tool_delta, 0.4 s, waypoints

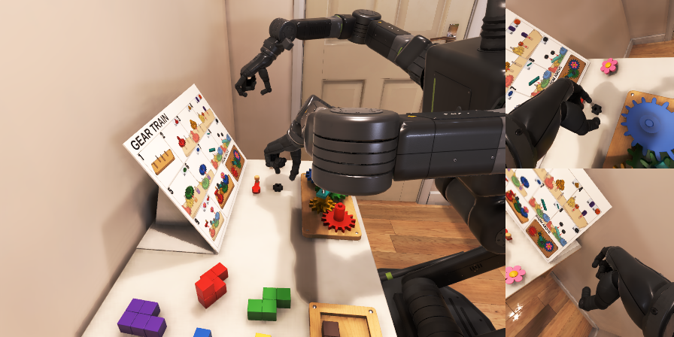R -7 292 982, 0 100 0, -97 0 -24, 29, tips 16 17 107, 16 77 108, 6 44 74, -10 40 66, -21 39 60. L 71 425 702, 1 100 0, 68 -1 -73, 21, tips 16 -21 124, 15 -72 126, 7 -43 74, -10 -40 66, -22 -39 59. Base. Camera 1235, -2 50 86, 100 4 0

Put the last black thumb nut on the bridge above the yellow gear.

R500500500t500500500i500500500m500500500r500500499l500500500 L492484519500500484501t500500500i500500500m500500500r500500500l500500500 B500500500
